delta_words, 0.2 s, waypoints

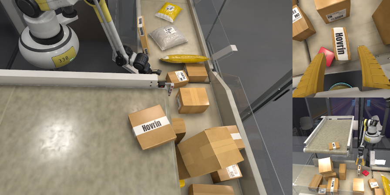R 155 983 697, 41 91 -2, -4 0 -100, 84. Camera 1171, 9 84 53, 99 -10 0

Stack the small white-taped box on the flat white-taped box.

R right 12 down 20 near 2 cw 1 close 1
